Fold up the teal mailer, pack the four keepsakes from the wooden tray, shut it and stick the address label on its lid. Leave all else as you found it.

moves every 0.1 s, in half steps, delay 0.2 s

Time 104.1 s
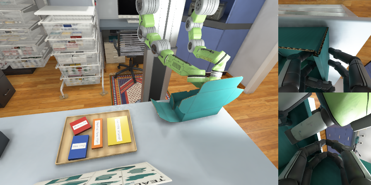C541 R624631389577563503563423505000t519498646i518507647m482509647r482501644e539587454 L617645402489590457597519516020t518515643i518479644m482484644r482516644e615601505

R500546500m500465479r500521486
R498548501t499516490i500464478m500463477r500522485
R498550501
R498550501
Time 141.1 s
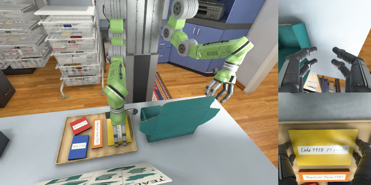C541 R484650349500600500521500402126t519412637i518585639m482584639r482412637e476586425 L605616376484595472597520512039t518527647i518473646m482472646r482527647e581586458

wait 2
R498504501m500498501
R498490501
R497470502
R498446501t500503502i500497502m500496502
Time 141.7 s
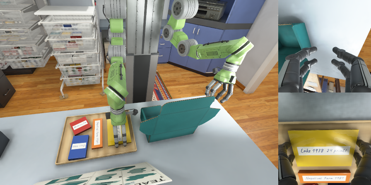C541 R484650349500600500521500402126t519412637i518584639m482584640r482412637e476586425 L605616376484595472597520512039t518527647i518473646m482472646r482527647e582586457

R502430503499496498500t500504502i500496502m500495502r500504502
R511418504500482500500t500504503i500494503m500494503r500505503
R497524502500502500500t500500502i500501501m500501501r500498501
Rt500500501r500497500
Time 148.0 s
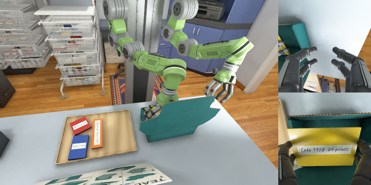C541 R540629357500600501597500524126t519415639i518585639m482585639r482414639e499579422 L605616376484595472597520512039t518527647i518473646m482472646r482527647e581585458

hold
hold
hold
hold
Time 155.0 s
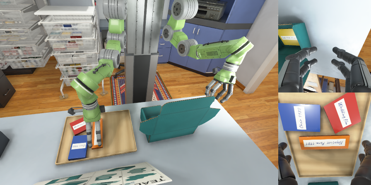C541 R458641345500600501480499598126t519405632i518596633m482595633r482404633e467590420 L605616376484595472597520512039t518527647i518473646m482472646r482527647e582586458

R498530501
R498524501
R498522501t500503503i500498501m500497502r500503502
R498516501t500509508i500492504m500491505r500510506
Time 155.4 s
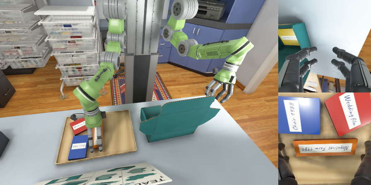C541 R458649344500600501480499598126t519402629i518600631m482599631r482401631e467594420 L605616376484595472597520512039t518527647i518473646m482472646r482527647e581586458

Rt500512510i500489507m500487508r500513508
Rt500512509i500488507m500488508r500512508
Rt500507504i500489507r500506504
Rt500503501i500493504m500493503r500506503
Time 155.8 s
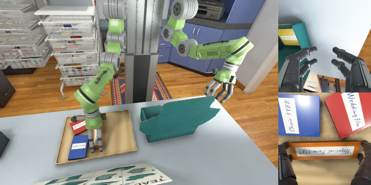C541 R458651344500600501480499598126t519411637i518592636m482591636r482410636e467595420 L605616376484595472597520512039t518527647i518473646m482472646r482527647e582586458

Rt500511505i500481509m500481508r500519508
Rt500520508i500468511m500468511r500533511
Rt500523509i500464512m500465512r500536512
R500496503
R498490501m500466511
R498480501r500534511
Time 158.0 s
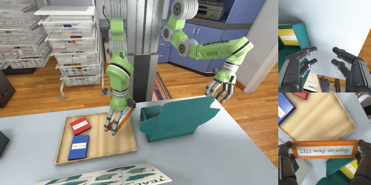C541 R490626349499600500550500586126t519414639i518587638m482587638r482414638e479579425 L605616376484595472597520512039t518527647i518473646m482472646r482527647e581586458

R580502511502554499500
R581498513500554497500t500521508i500467511m500466511
R582500514499554498500
R582500517499552498500
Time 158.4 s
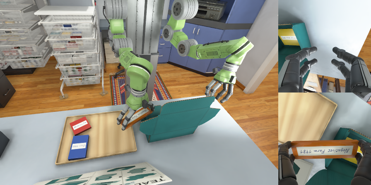C541 R507627352499600500579500561126t519414639i518587638m482587638r482414638e485576425 L605616376484595472597520512039t518527647i518473646m482472646r482527647e581586458

R583502519499546498500
R585504517499528498500e540492489
R588504515
R590504514
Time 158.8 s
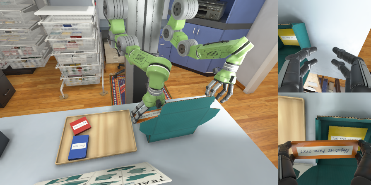C541 R525627354500600500596500528126t519414639i518587638m482587638r482414638e491572424 L605616376484595472597520512039t518527647i518473646m482472646r482527647e581586458

R585502512
R555502508
Re514510492
R500500503500500497500
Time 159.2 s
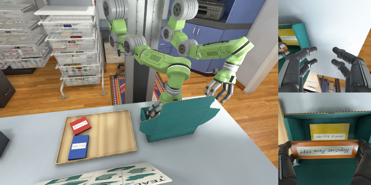C541 R543628357500600500597501524126t519414639i518587638m482587638r482414638e501571421 L605616376484595472597520512039t518527647i518473646m482472646r482527647e582586457

hold
hold
hold
hold
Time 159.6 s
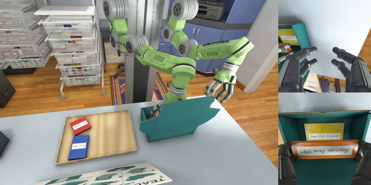C541 R546627357500600500597500524126t519414639i518587638m482587638r482414638e502571421 L605616376484595472597520512039t518527647i518473646m482472646r482527647e582586457

R497520505
R493538511i500468511m500465511
R493556511
R495562507
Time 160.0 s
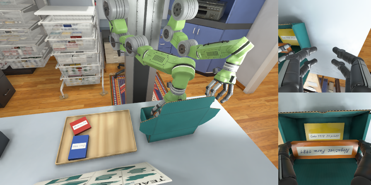C541 R546629357501600500597500524126t519414639i518587638m482587638r482414638e502572421 L605616376484595472597520512039t518527647i518473646m482472646r482527647e582586457

R495568504
R497564502
R498548501
R501530502
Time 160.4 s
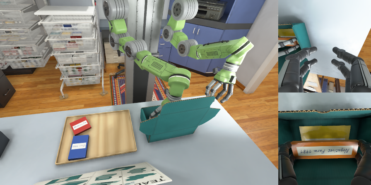C541 R545641358500600500597500524126t519414639i518587638m482587638r482414638e501578422 L605616376484595472597520512039t518527647i518473646m482472646r482527647e582586457

R501520504
R498518504t500516507i500477509m500474510r500525509
R497514502t500505503i500492504m500492504r500508504
R497510502t500499500i500501500m500501500r500499500
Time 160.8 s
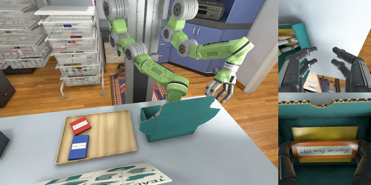C541 R546648358500600500597500524126t519414639i518587638m482587638r482414638e501581422 L605616376484595472597520512039t518527647i518473646m482472646r482527647e582586457

Rt500499499i500501499m500501499r500499499
Rt500499499i500501499m500501499r500499499
Rt500499498i500501499m500501499r500499499
Rt500495495i500505497m500505497r500495497
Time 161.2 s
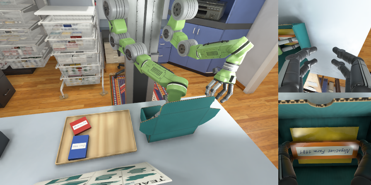C541 R546649358501600500597499524126t519411637i518590636m482590636r482411637e501582422 L605616376484595472597520512039t518527647i518473646m482472646r482527647e582586457

Rt500493494i500507496m500507496r500493496
Rm500507496r500493496
Rt500497498i500502499m500503499r500497498
R498496501
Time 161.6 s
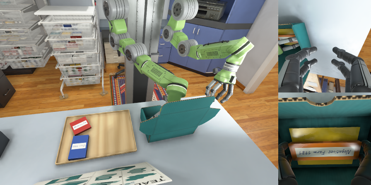C541 R546650359500600500597500524126t519406632i518595633m482595633r482406634e501582422 L605616376484595472597520512039t518527647i518473646m482472646r482527647e582586457

R497478502m500499501
R497452505
R495422507m500499500e498472501
R491402505e499462498
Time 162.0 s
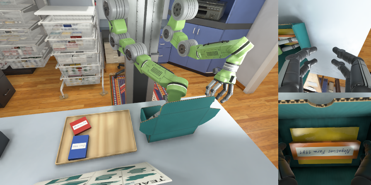C541 R546649359500600500597500524126t519403630i518598632m482598632r482404632e501581422 L605616376484595472597520512039t518527647i518473646m482472646r482527647e582586457

R470404498e490462497
R447422491
R415456486
R393482480
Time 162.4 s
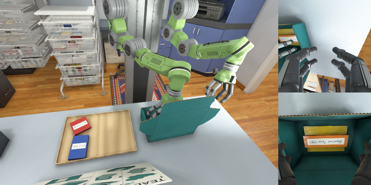C541 R543630359501600499597499524126t519403630i518597632m482597632r482404632e499575424 L605616376484595472597520512039t518527647i518473646m482472646r482527647e581585458

R381498479
R382500476501502502500
R381500479
R383502480500504503500
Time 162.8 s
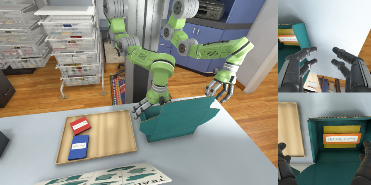C541 R524624355501600500597499524126t519403630i518597632m482597632r482404632e490574425 L605616376484595472597520512039t518527647i518473646m482472646r482527647e581585458

R387504477500504503500
R390506470501504502500t500502502i500498501m500498501r500501501
R391504461500504500500t500503502i500495503m500495504r500506504
R393504457498504501500t500501502i500498501m500499501r500501501
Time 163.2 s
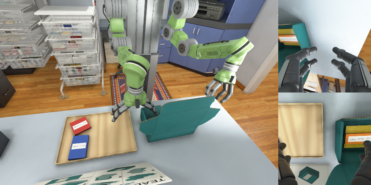C541 R500624350501600500598499522126t519403630i518597632m482597632r482404632e482575425 L605616376484595472597520512039t518527647i518473646m482472646r482527647e581585458

R394506456498506501500t500503502i500495503m500494503r500506503
R394510456t500499500i500501499m500501499r500498498
R395510450498504501500t500500499
R395510448498504501500t500499499
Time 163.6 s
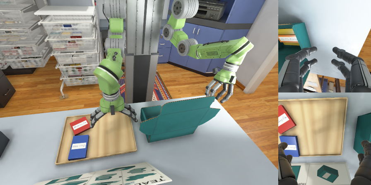C541 R481625343501600500598499519126t519405633i518594634m482594634r482407634e474575418 L605616376484595472597520512039t518527647i518473646m482472646r482527647e581585458

R395508448497506502500e455492443 Le500496497
R397512454t500501502i500499501m500499501r500501501
R413530461497504502500t500503502i500494504m500496503r500506504
R437546471t500501501i500499500m500499500r500501500
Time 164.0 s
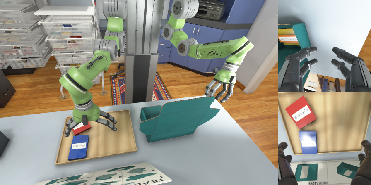C541 R459627332501600501599499516126t519406632i518594633m482594634r482406634e465573407 L605616376484595472597520512039t518527647i518473646m482472646r482527647e581585458

R466538486i500500499
Ri500502499m500501499
hold
R504500502
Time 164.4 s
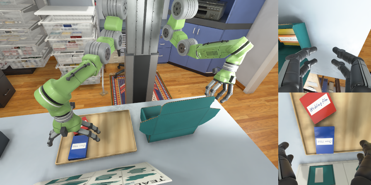C541 R442634325501600501599499514126t519407634i518592635m482592635r482409635e458573400 L604616376484595472597520512039t518527647i518473646m482472646r482527647e581585458

hold
Rr500499500
Rt500503503i500497502m500497502r500501502
Rt500509507i500491506m500491506r500508506
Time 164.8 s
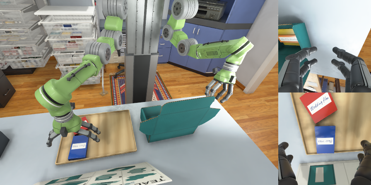C541 R442634325500600500599500514126t519407634i518593634m482593634r482408635e458573401 L605616376484595472597520512039t518527647i518473646m482472646r482527647e581585458

Rt500515510i500485510m500485510r500515510
Rt500516510i500484510m500484510r500516510
Ri500488507m500488507r500512507
hold
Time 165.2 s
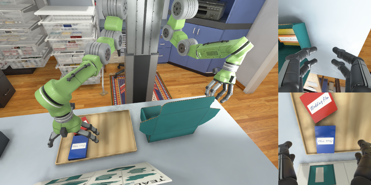C541 R442634324500600500599500514126t519415640i518586640m482586639r482414640e458573401 L605616376484595472597520512039t518527647i518473646m482472646r482527647e581585458

hold
hold
R500510503t500503499i500496500m500496500r500503500
R500520503t500508499i500492500m500491500r500508500
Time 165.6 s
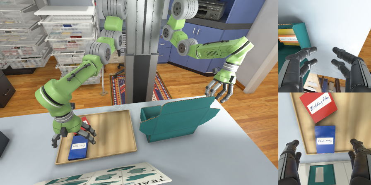C541 R442634324500600500599500514126t519426647i518574646m482574646r482426646e458573401 L605616376484595472597520512039t518527647i518473646m482472646r482527647e581585458

R500524503t500509501i500493501m500493501r500507501
R501522502500500500500t500505502i500491503m500491503r500509503
R501522502t500499500i500499500m500498500r500501500
R503522500t500503499i500494499m500494499r500505499
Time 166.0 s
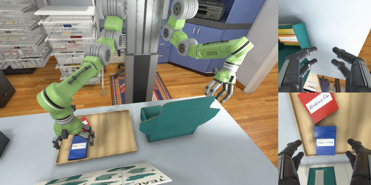C541 R442638324500600500599500514116t519434647i518567647m482566647r482433647e458575401 L605616376484595472597520512039t518527647i518473646m482472646r482527647e581585458

R501524502t500508499i500493498m500492498r500507498
R501526502t500510500i500491499m500490499r500509499
R502526503t500509500i500491500m500496500r500510500
R502526503t500507500i500495500m500495500r500505500
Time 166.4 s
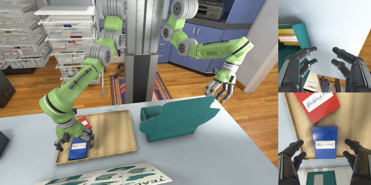C541 R442643324500600500599500514102t519440647i518558647m482557647r482441647e458576400 L605616376484595472597520512039t518527647i518473646m482472646r482527647e581585458

R500528503t500503500r500502500
R500526503t500502501i500488500m500485500r500512500
R500516503t500497500i500499500m500499500r500502500
Rt500500499i500499500m500499500
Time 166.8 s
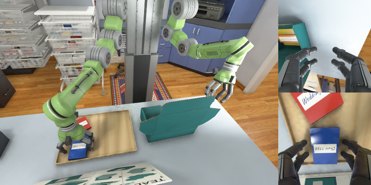C541 R442648324500600500599500514089t519448647i518552647m482552646r482447647e458578400 L605616376484595472597520512039t518527647i518473646m482472646r482527647e581585458

Rt500502499i500502500m500505500r500497500
Ri500497500m500497500r500502500
Rt500507500i500491500m500490500r500508500
Rt500512500i500487500m500488500r500512500
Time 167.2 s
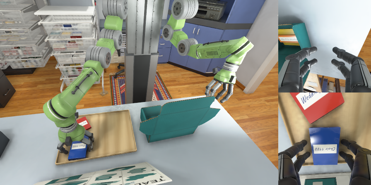C541 R442648324500600500599500514085t519448646i518550646m482549646r482451647e458578400 L605616376484595472597520512039t518527647i518473646m482472646r482527647e581585458

Rt500512500i500487500m500488500r500512500
Rt500508500i500488500m500490500r500512500
Rt500499500i500498500m500498500r500502500
Rt500508499i500485498m500485498r500514498
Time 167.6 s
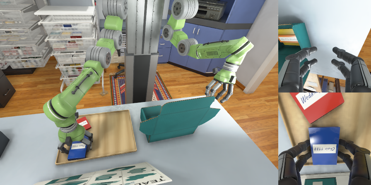C541 R442648324500600499599500514067t519459647i518542646m482541646r482458647e458578400 L605616376484595472597520512039t518527647i518473646m482472646r482527647e581585458

Rt500518497i500473495m500472495r500527495
Rt500525495i500464491m500464491r500536491
R500504503
R500496503
R500486503t500523495
R500474503
R501454504
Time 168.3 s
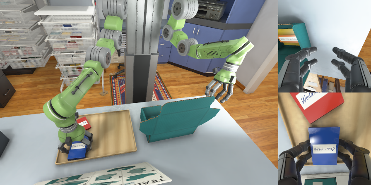C541 R442648324500600500599500514064t519460646i518540646m482539646r482460646e458578400 L605616376484595472597520512039t518527647i518473646m482472646r482527647e581585458

R504436505
R508416504
R519410508
R546426520502498499500
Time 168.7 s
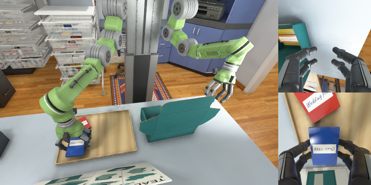C541 R442640324500600500599500514064t519460646i518540646m482539646r482459646e459576401 L604616376484595472597520512039t518527647i518473646m482472646r482527647e581585458

R574454533502496499500
R593480544
R600492549503496500500
R599500552503496500500e542516541 Le500496497
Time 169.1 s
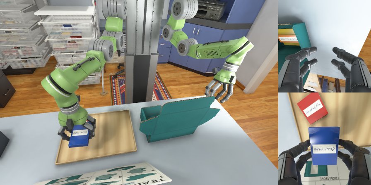C541 R451625328500600499599500515064t519460646i518540646m482539646r482459646e463571405 L604616376484595472597520512039t518527647i518473646m482472646r482527647e581585458

R598502550502496499500
R595504550502496499500
R597504549502496499500
R595504547502496499500
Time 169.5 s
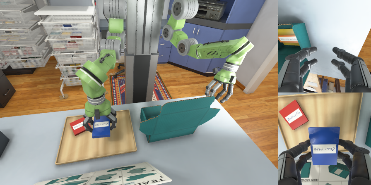C541 R471624337499600499598501517064t519460646i518540646m482539646r482460646e472574414 L605616376484595472597520512039t518527647i518473646m482472646r482527647e581585458

R594502545502496499500
R597504543502496499500
R599508539502496499500
R599510532502496499500
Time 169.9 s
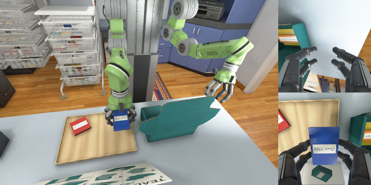C541 R490624346499600499598501520064t519460646i518540646m482539646r482460646e479575422 L605616376484595472597520512039t518527647i518473646m482472646r482527647e581585458

R598510525502496499500
R602508519
R602506516500498497500
R602502514500498497500
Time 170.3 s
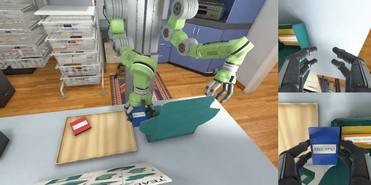C541 R511626353499600500597501523064t519460646i518540646m482539646r482460646e486575425 L605616376484595472597520512039t518527647i518473646m482472646r482527647e581585458

R602500516
R602502519
R593504521
R558504515
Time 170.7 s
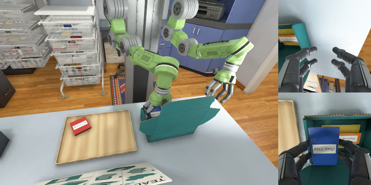C541 R532626355500600501597500524064t519460646i518540646m482539646r482460646e495573423 L605616376484595472597520512039t518527647i518473646m482472646r482527647e581585458

R522502508
hold
hold
hold
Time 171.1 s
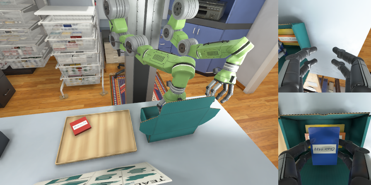C541 R546627358500600500597500524064t519460646i518540646m482539646r482460646e501571422 L605616376484595472597520512039t518527647i518473646m482472646r482527647e581585458

hold
R497500500
hold
hold
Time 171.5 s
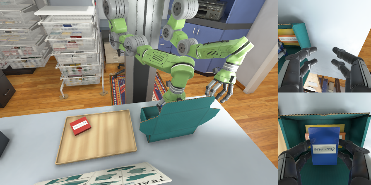C541 R545627358500600500597500524064t519460646i518540646m482539646r482460646e501571422 L605616376484595472597520512039t518527647i518473646m482472646r482527647e581585458

R497500502
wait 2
R498522504
R499546506
R498564507
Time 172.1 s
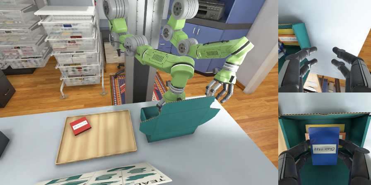C541 R545627358500600500597500524064t519460646i518540646m482539646r482460646e501571422 L605616376484595472597520512039t518527647i518473646m482472646r482527647e581585458

R498564504
R498552504
R498536504
R498524504
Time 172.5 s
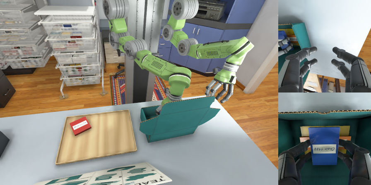C541 R545638359500600501597500524063t519460646i518540646m482539646r482460646e501576422 L605616376484595472597520512039t518527647i518473646m482472646r482527647e581585458

R498522501t500518497i500474495m500474495r500527495
R500512500t500506499i500491499m500491499r500509499
Rt500499500i500501500m500501500r500499500
Rt500499500i500501500m500501500r500499500
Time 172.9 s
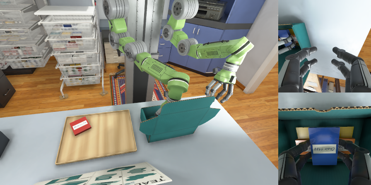C541 R546644359500600500597500524064t519460646i518540646m482539646r482459646e501579422 L605616376484595472597520512039t518527647i518473646m482472646r482527647e581585458

Rt500498500i500501500m500502500r500498500
Rt500498500i500502500m500502500r500498500
Rt500495500i500506500m500506500r500495500
Rt500494500i500509500m500509500r500492500
Ri500509500m500510500r500491500
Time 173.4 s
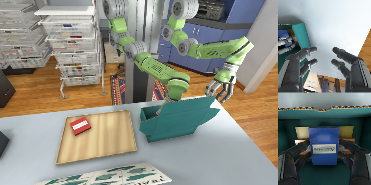C541 R546644359501600500597499524069t519457646i518542646m482542646r482457646e501579422 L605616376484595472597520512039t518527647i518473646m482472646r482527647e581585458

Ri500507501m500508501r500491501
Rm500505501
hold
R495502504m500501500
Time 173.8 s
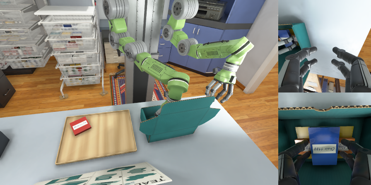C541 R546644359501600500597499524082t519451646i518550646m482550646r482451646e501579422 L605616376484595472597520512039t518527647i518473646m482472646r482527647e581585458

R494484502
R494456499i500499500m500498500r500499500
R496426498i500497500m500497500r500503500e500472497
R487414500m500496500r500504500
